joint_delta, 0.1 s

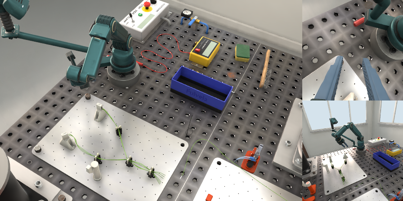R joints 31 32 88 -10 96 -35, 120 -165 128, -58 16 -80, -3 98 22, 36. Camera 978 -169 1020, -61 19 -77, 26 97 4

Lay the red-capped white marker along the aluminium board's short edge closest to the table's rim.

R547546486495529561500
